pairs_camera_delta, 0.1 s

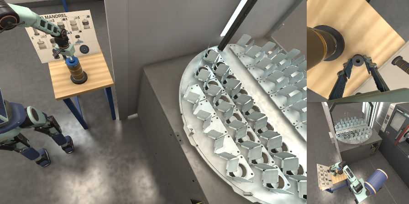R -594 -274 1200, -15 46 87, -97 -24 -4, 41. Base. Camera 1032, 14 -46 -88

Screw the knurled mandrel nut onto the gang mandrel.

position x=+1 y=-4 z=-8 rotation rx=+0.1 ry=+0.0 rz=+0.0 grip=-9 | base forward=+0 left=+0 turn_left=+0.0
